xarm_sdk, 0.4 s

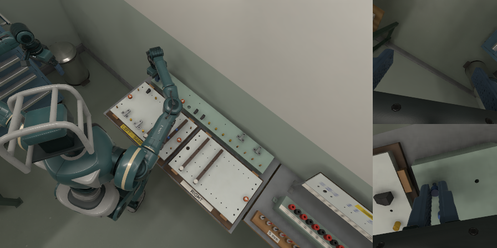R 597 -77 28, 0 0 -100, 93 -37 0, 12. L 339 362 194, 0 0 -100, 0 100 0, 110. Base. Camera -59 -402 1047, 40 6 -91, 34 -94 9
right.set_servo_cartesian([597.2, -77.0, 27.8, 179.8, 0.0, 68.3])
right.set_gripper_position(89)
left.set_servo_cartesian([339.4, 361.8, 194.4, 180.0, 0.0, -180.0])
left.set_gripper_position(850)
base.move(0.0, 0.0, 0.0)

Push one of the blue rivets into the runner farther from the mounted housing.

right.set_servo_cartesian([556.3, -125.1, 60.4, 179.6, 0.0, 68.3])
right.set_gripper_position(2)
left.set_servo_cartesian([339.2, 361.9, 194.6, 180.0, 0.0, -180.0])
base.move(0.0, 0.1, 0.0)
